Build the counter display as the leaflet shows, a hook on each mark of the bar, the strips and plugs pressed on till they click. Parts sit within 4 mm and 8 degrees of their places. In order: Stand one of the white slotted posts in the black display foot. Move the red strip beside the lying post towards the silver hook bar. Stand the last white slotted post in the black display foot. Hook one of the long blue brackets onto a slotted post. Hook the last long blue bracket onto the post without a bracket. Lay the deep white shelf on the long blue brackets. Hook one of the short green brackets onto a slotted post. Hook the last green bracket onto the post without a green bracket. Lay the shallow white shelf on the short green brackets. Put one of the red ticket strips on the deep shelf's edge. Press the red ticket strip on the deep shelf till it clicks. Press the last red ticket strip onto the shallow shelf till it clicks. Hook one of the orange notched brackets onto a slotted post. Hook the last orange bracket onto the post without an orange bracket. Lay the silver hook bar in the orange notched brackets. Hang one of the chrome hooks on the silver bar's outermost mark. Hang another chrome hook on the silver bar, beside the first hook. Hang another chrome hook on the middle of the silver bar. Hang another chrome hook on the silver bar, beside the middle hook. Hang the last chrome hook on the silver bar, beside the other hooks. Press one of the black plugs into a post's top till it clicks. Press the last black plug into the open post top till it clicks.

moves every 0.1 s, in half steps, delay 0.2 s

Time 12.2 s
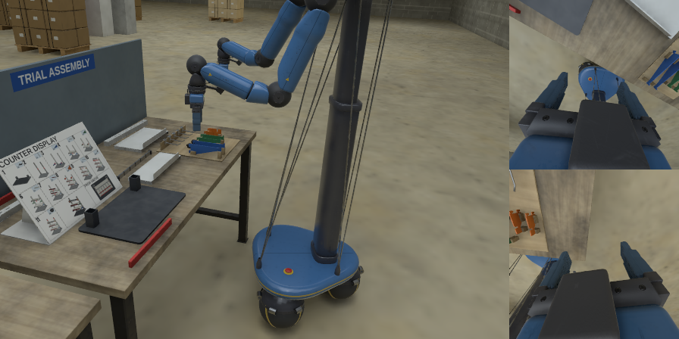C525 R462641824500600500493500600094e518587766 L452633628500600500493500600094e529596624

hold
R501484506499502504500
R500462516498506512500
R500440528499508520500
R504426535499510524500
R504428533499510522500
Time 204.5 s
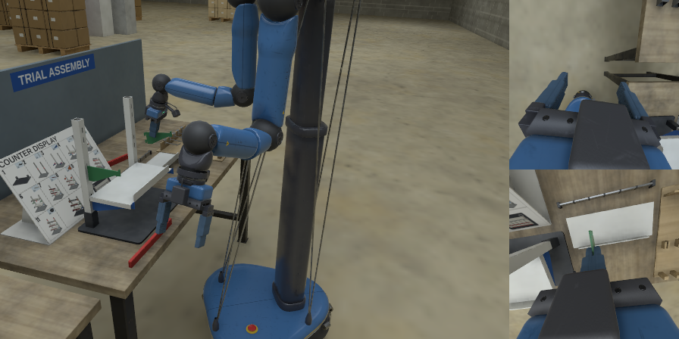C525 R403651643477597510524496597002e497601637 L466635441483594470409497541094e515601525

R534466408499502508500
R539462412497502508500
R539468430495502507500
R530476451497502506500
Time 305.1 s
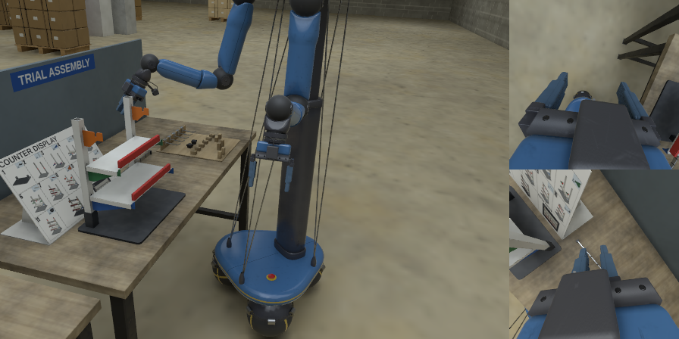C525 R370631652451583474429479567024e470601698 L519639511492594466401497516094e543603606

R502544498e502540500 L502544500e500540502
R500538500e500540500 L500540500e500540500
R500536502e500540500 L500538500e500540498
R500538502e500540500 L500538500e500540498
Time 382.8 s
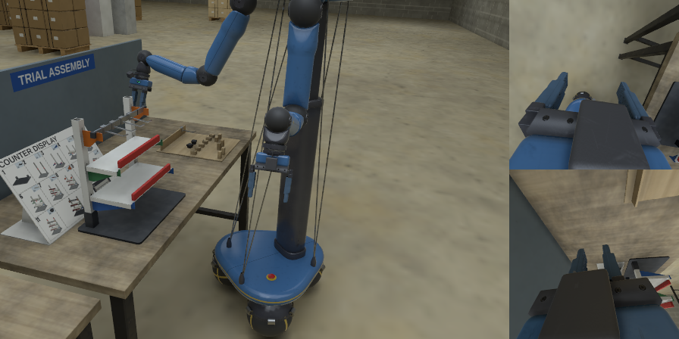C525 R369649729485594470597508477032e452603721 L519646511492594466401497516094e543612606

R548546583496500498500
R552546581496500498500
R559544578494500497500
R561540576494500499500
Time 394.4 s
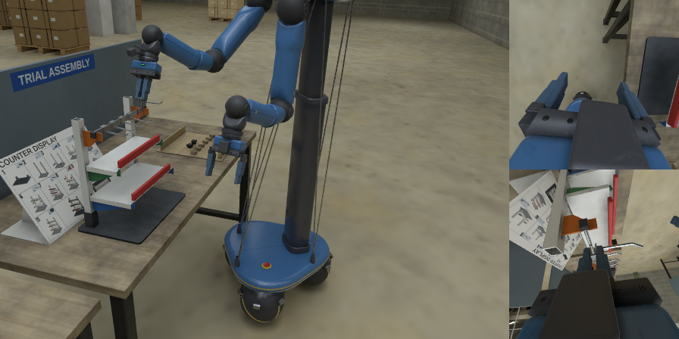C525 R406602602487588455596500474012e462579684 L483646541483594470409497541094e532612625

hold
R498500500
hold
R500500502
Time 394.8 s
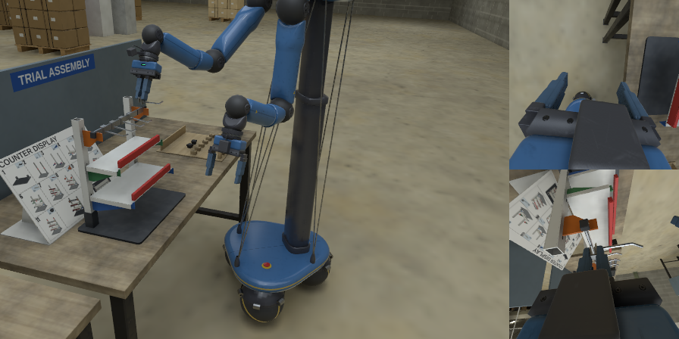C525 R406602602487588455596500474012e462580684 L483646541483594470409497541094e532612625

R500500502
hold
hold
R495506489
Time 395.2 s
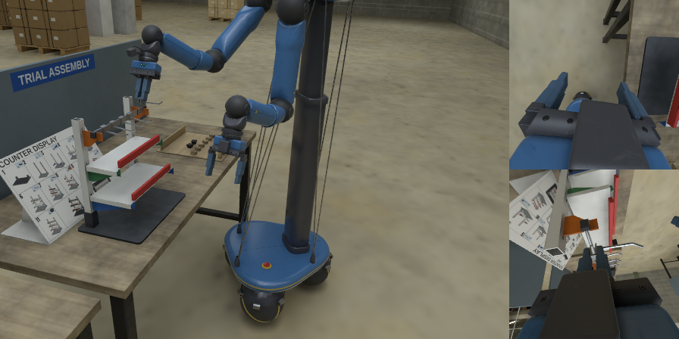C525 R406602603487588455596500474012e462580684 L483646541483594470409497541094e532612625

R491512479498500500500
R491514479
R492514483
R495514489
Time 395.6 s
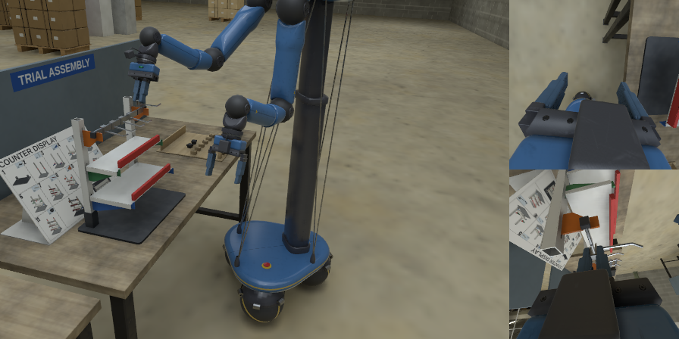C525 R404604600488588455596500474012e461578683 L483646541483594470409497541094e532612625

R498516498
R496512503
R491508505
R494508503
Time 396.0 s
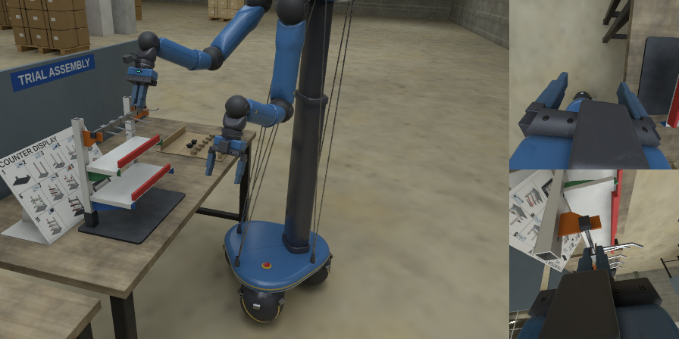C525 R403607598487588454596500474012e460577683 L483646541483594470409497541094e532612625

R496512501
R498514500
R500514500
R500512502
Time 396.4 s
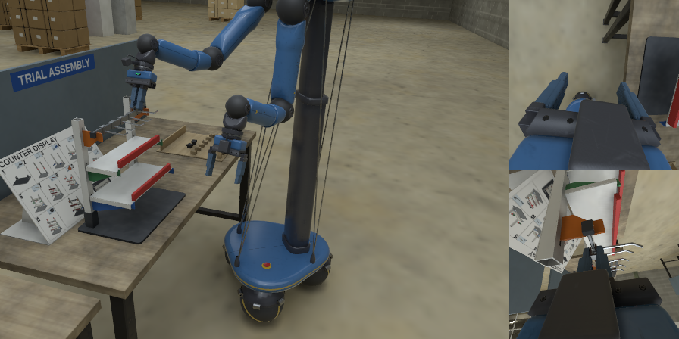C525 R402609598488588454597500474012e460577683 L483646541483594470409497541094e532612625

R500510500
hold
hold
hold
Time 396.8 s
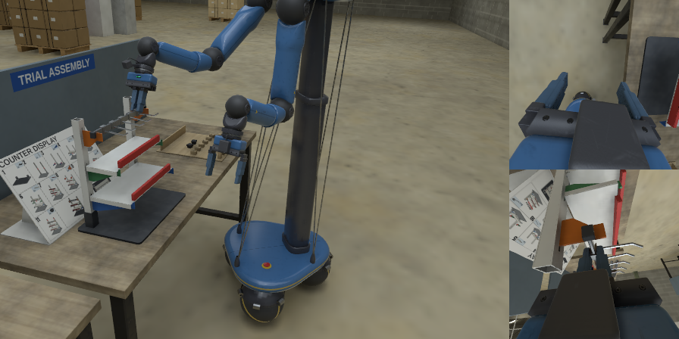C525 R402611598487588454596500474012e460578683 L483646541483594470409497541094e532612625

R498500500500500500500
hold
hold
hold
R500500500
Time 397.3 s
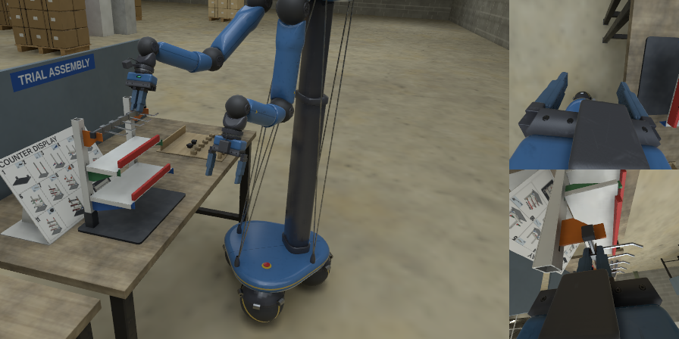C525 R402611598487588454596500474012e460578683 L483646541483594470409497541094e532612625

hold
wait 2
R500500500500500500520
hold
hold
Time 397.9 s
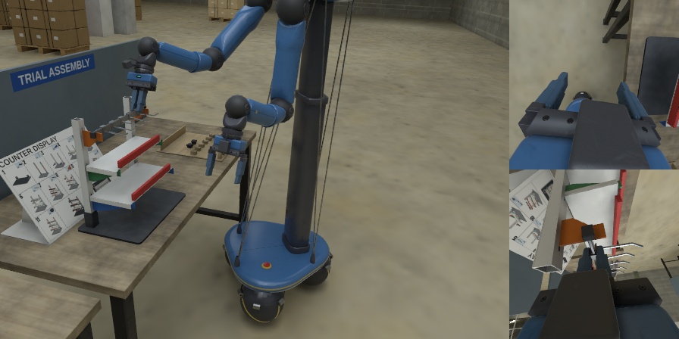C525 R402611598487588454596500474012e461578683 L483646541483594470409497541094e532612625

hold
hold
hold
R500494500
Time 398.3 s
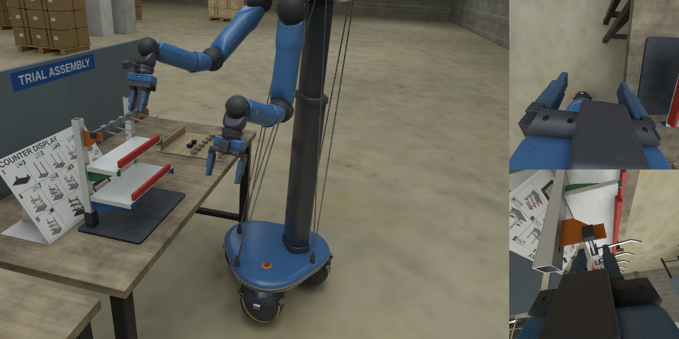C525 R402611598487588454596500474032e461578683 L483646541483594470409497541094e532612625

R502474502
R501454504
R493440509
R480436518
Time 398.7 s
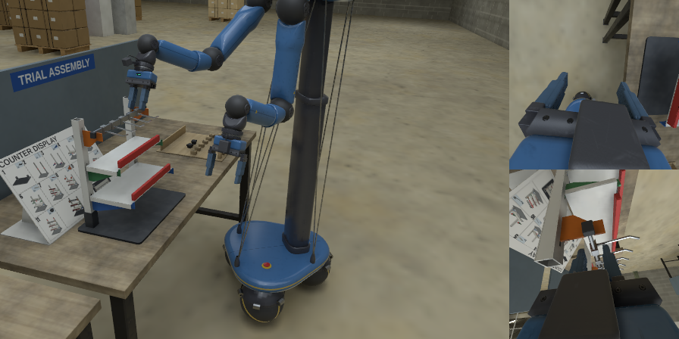C525 R402608598487588454596500474032e460577683 L483646541483594470409497541094e532612625

R459438539502500498500
R444448563504502499500
R447472586504502501500
R457496599506502501500
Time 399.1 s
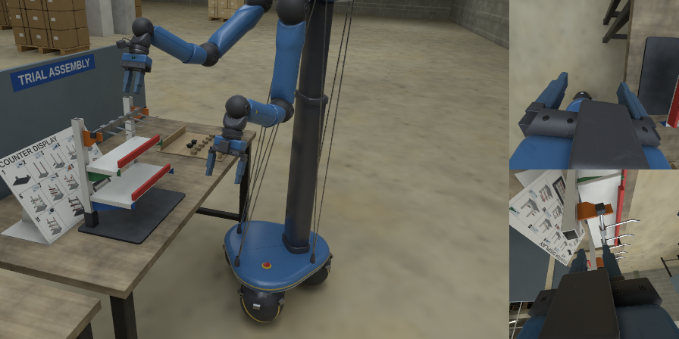C525 R396594604487588455596500473032e456573683 L483646541483594470409497541094e532612625

R472518605508502501500
R484532607508504501500
R495544604510504499500
R501550601510504499500
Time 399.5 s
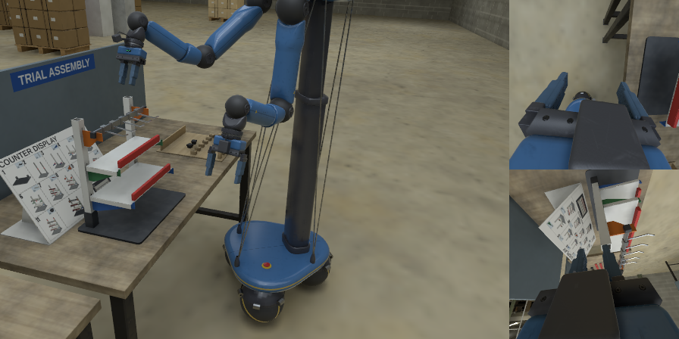C525 R387596629485590460596502471032e452580695 L483646541483594470409497541094e532612625

R507558600510504499500
R512562596512504500500
R513564590512504500500
R515566587512504498500
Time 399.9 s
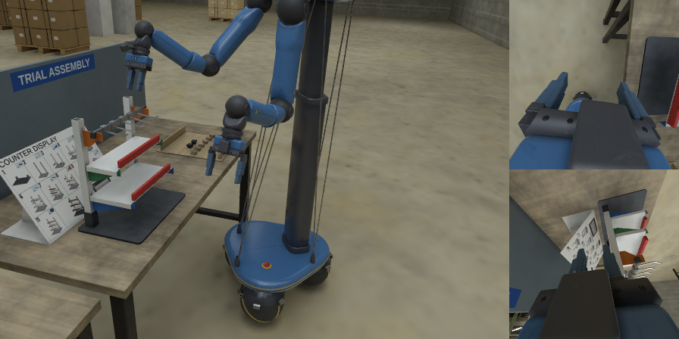C525 R388606649485593466595504469032e455588704 L483646541483594470409497541094e532612625

R519568587512504498500
R525568586512504498500
R529568586512504498500
R531568587512504498500
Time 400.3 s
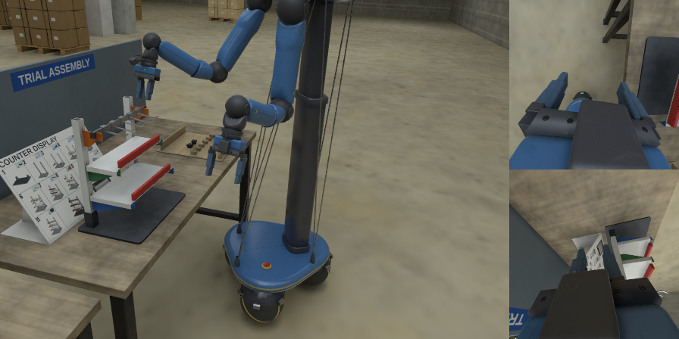C525 R392621668485596475594506466032e463597714 L483646541483594470409497541094e532612625

R531570587514504498500
R534570585515504496500
R534568583515506494500
R536568579515506494500
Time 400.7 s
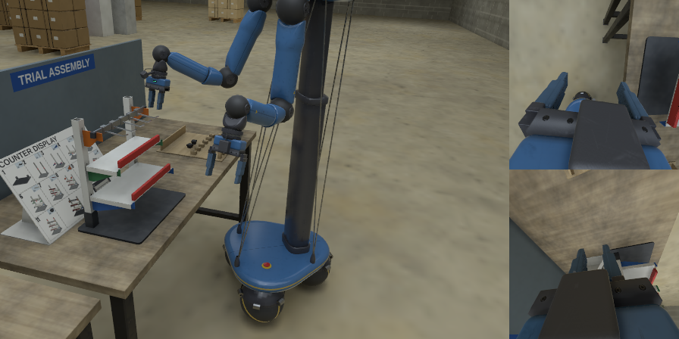C525 R399636687486598485593508464032e474605723 L483646541483594470409497541094e532612625

R540570578515506494500
R544572578517506492500
R549570577517506490500
R551570575518506488500
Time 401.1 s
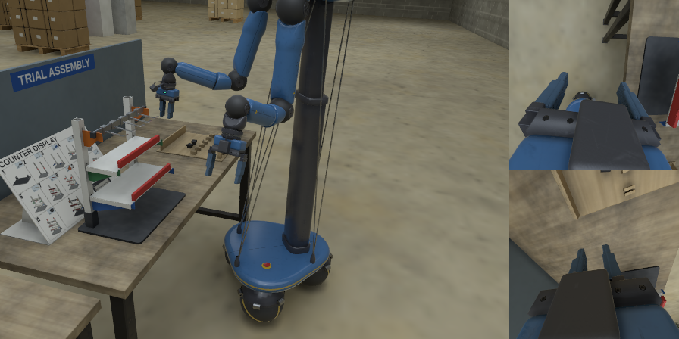C525 R407652705491600496592507461032e485609730 L483646541483594470409497541094e532612625

R559568574520506484500
R562562566520506482500
R554548551518506484500
R540534535514506488500
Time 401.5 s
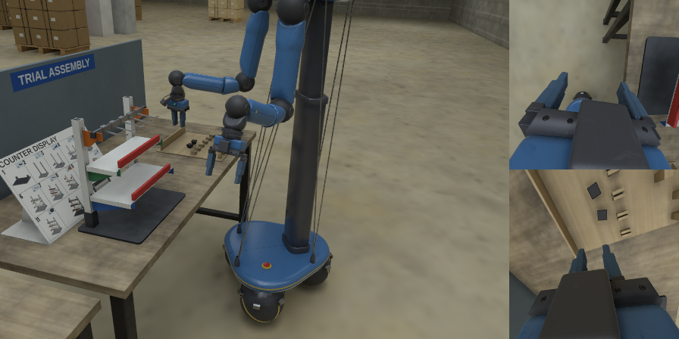C525 R421669723503599512590502457032e496611734 L483646541483594470409497541094e532612625

R520516517507504493500
hold
hold
hold
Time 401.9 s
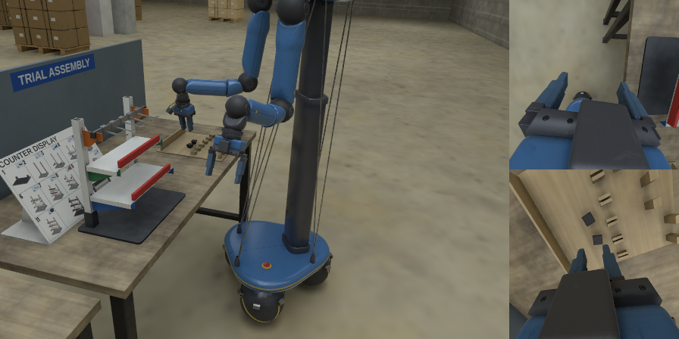C525 R426673728509598518589500454032e498612735 L483646541483594470409497541094e532612625

hold
hold
R500498498
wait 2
R502504500500500500511
R506526499500504500500
R510548499500508500500
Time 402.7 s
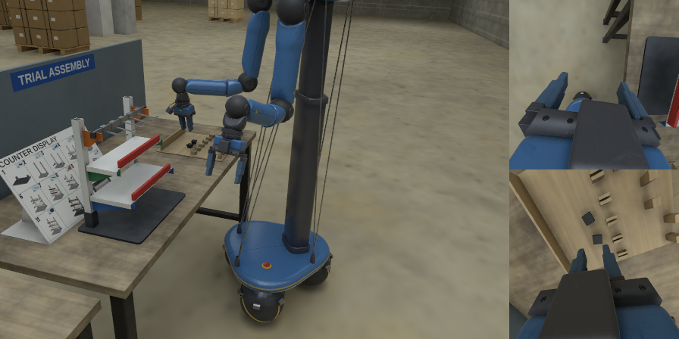C525 R426673727509598518589500454032e498612735 L483646541483594470409497541094e532612625

R512556500500508500500
R510554501500506500500
R506546501
R502538502
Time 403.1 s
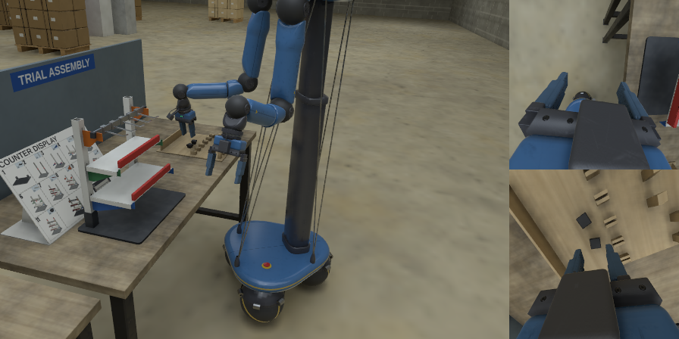C525 R428682727511598518587500451043e498612735 L483646541483594470409497541094e532612625

R500534502
R500530502
R500516502
R500504500
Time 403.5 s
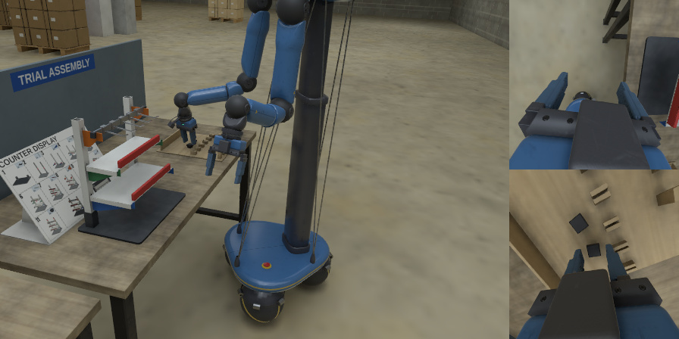C525 R429691728511598518586500449043e497612734 L483646541483594470409497541094e532612625

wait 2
R502500500500500500460
R500500500500500500460
R500500500500500500460
hold
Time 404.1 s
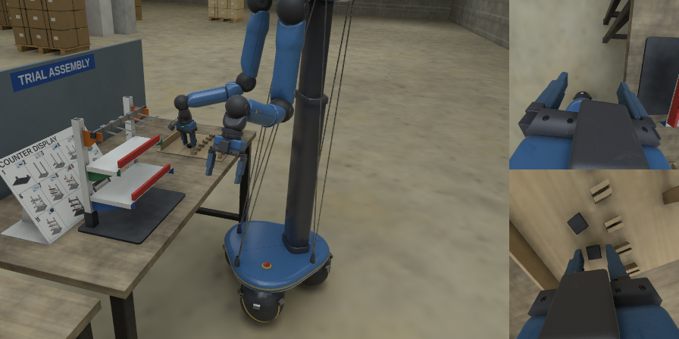C525 R429693728511598518586500449043e496611734 L483646541483594470409497541094e532612625

R500500500500500500468
hold
hold
hold
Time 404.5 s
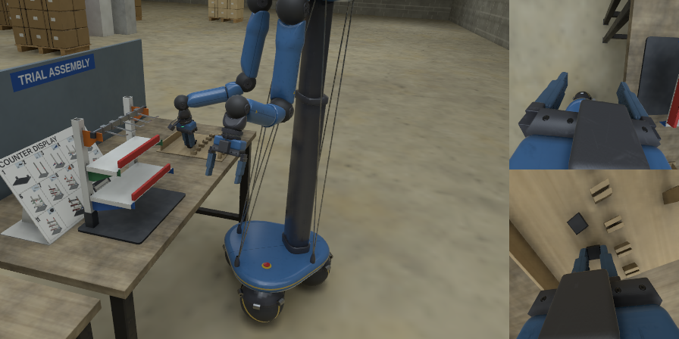C525 R429693728511598518586500449024e496611734 L483646541483594470409497541094e532612625

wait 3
R500476500
R500452500
R498430500
R492414501500498502500
R472408496501488504500
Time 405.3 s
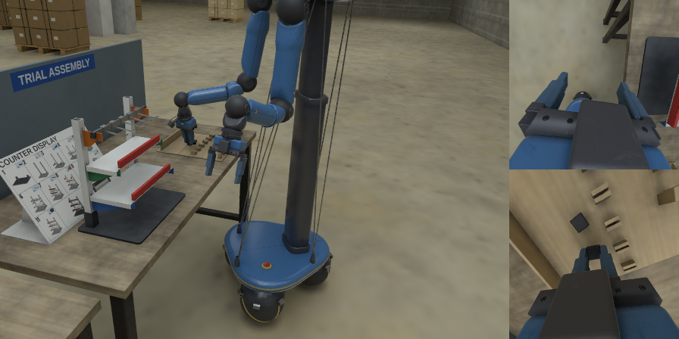C525 R428688728510598517586500449024e497612735 L483646541483594470409497541094e532612625

R452412494503478506500
R438414492505472509500
R435416492505470509500
R435418492505470511500
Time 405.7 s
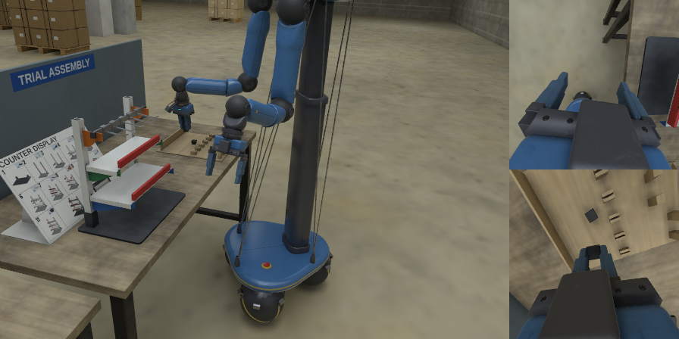C525 R423669727505598519590503457024e497612734 L483646541483594470409497541094e532612625

R434416494505470511500
R434416496505468511500
R434416494505468511500
R435418492505470511500
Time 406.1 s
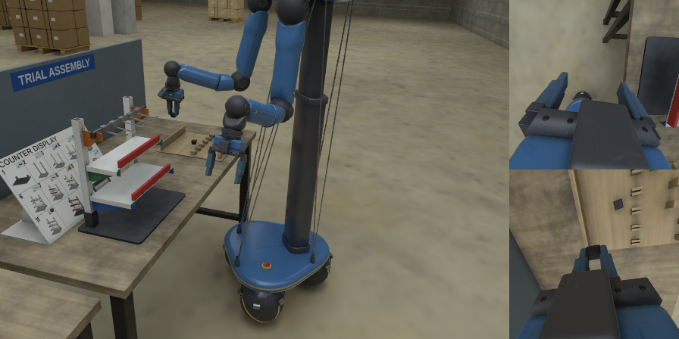C525 R406648725491597522598513482024e485609731 L483646541483594470409497541094e532612625

R435416490504470513500
R435416490504470513500
R435416490505470511500
R435418492505470511500
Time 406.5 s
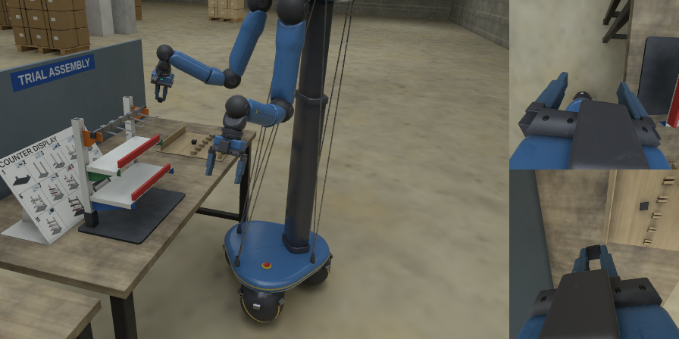C525 R394632724479595522598521503024e477606729 L483646541483594470409497541094e532612625

R435418492505470511500
R433416491505470511500
R433416489504470513500
R435416490502470512500
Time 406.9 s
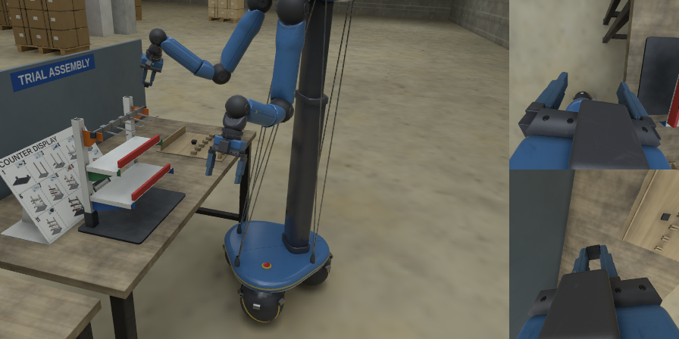C525 R379614721467592519592528527024e465601726 L483646541483594470409497541094e532612625

R438418492503470510500
R451434492503476508500
R467454492503484506500
R483476494501490504500
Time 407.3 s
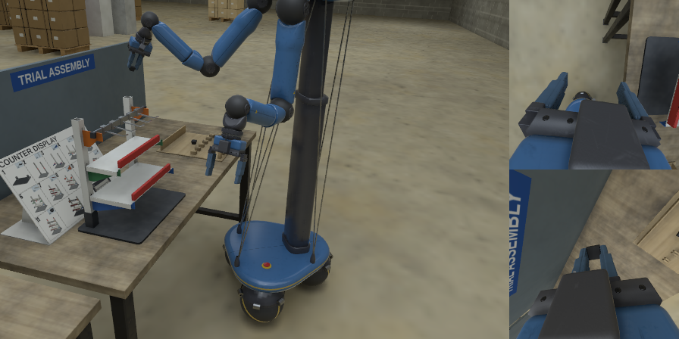C525 R364595719456589513581534548024e452592725 L483646541483594470409497541094e532612625

hold
hold
hold
hold
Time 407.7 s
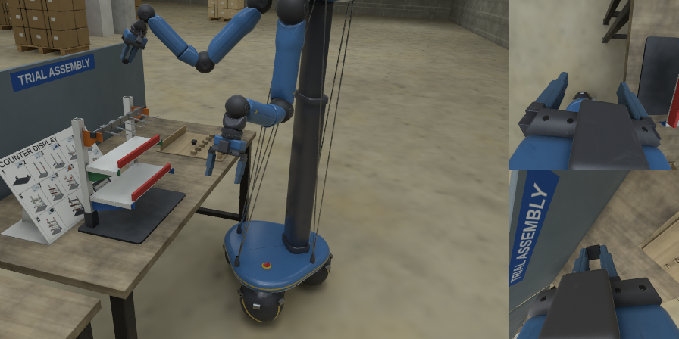C525 R359589718452587510576536555024e448589724 L483646541483594470409497541094e532612625

hold
hold
R502500502
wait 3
B501503503
B504511513
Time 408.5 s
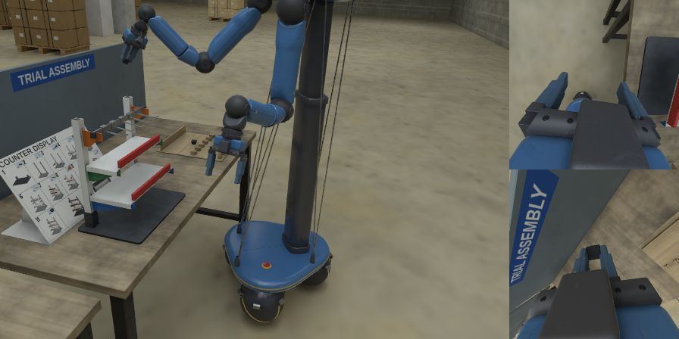C525 R360589718452587510576536555024e448589725 L483646541483594470409497541094e532612625

B509522527
B513534541
B515544552
B517552561
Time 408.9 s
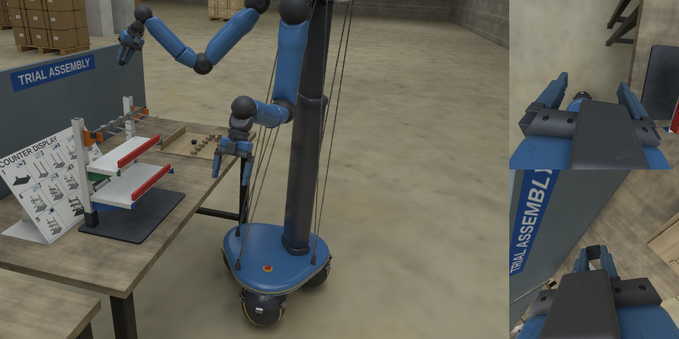C525 R358590703451587506572536559024e446589716 L491645532485594468407498536094e534612620

B519557568
B520559572
B519559571
R503496504 B518557568
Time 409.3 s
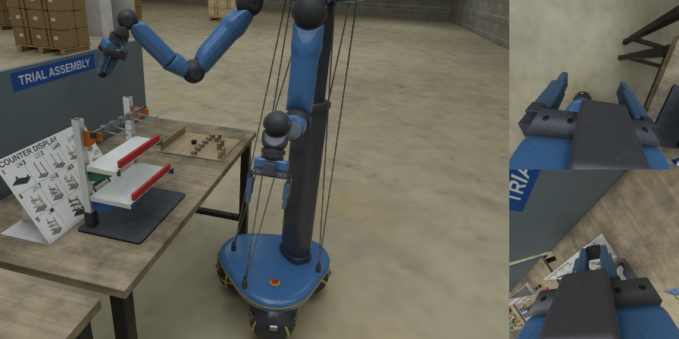C525 R358590640451587498560535572024e443589675 L522647499492594467402497517094e546612597

B517552562
B515544554
B512535543
B509524530
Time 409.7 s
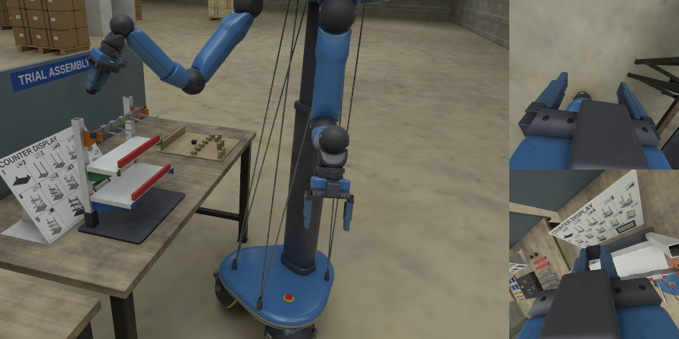C525 R372589579452587488544535582024e448589629 L561647473498594466400497497094e565612573

B505512515
hold
hold
hold
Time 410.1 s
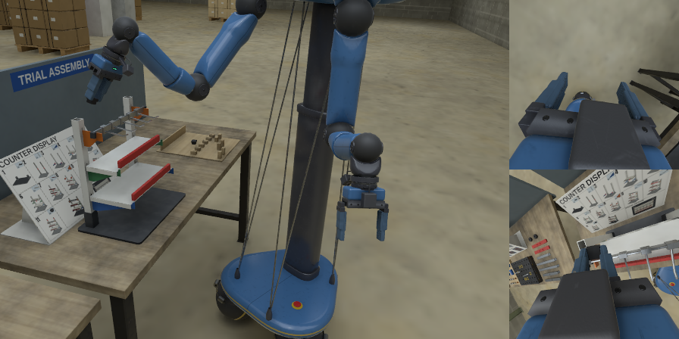C525 R381589556453587485538535586024e453589608 L577647466500594466401497490094e575612564

hold
hold
hold
hold
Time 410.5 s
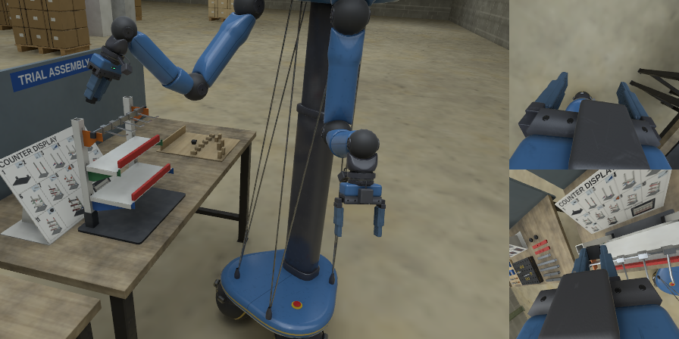C525 R379589559454587484538536585024e453589608 L575646468501594465401497490094e575612565

hold
hold
R496500501500500498500
R485500492507496493500
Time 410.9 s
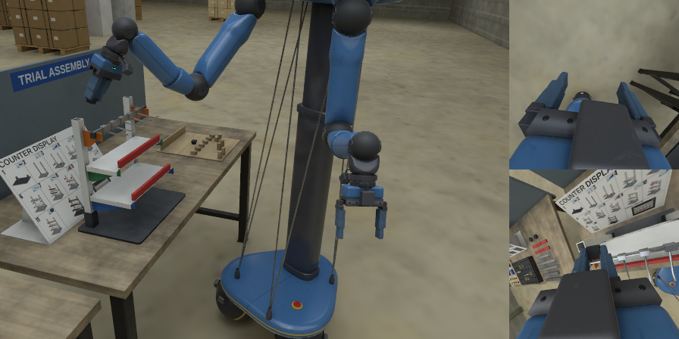C525 R380589558453587484538536585024e453589608 L576646467501594465401497490094e575612564

R472500484514492488500
R458500479518488482500
R451502476523486479500
R451504476523486479500
